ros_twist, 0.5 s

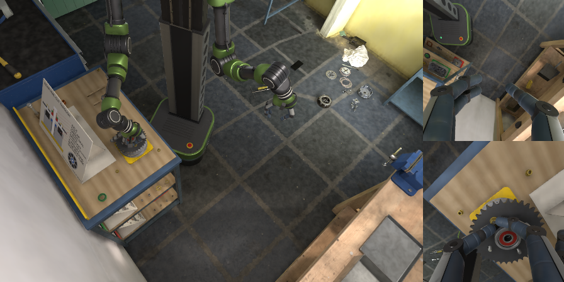R 546 8 973, 1 -2 -100, 45 -89 3, 46, tips 0 -5 141, 12 12 143, -12 104 128. L 308 585 1198, 0 0 -100, 4 100 0, 40, tips 0 29 145, 12 -28 147, -12 -28 146. Base. Camera 1005 461 2176, -44 -9 -89, -33 94 7

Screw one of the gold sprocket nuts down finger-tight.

right_twist: {linear: {x: 0.000, y: 0.002, z: 0.001}, angular: {x: 0.01, y: 0.00, z: -0.18}}
right_gripper: {position: 0.031}
right_thumb: {thumb_x: 0.000, thumb_y: 0.000, thumb_z: 0.000}
right_index: {index_x: 0.000, index_y: 0.000, index_z: 0.000}
right_middle: {middle_x: 0.000, middle_y: 0.000, middle_z: 0.000}
left_twist: {linear: {x: 0.000, y: 0.000, z: 0.000}, angular: {x: 0.00, y: 0.00, z: 0.00}}
left_gripper: {position: 0.040}
left_thumb: {thumb_x: 0.000, thumb_y: 0.000, thumb_z: 0.000}
left_index: {index_x: 0.000, index_y: 0.000, index_z: 0.000}
left_middle: {middle_x: 0.000, middle_y: 0.000, middle_z: 0.000}
cmd_vel: {linear: {x: 0.000, y: 0.000}, angular: {z: 0.000}}
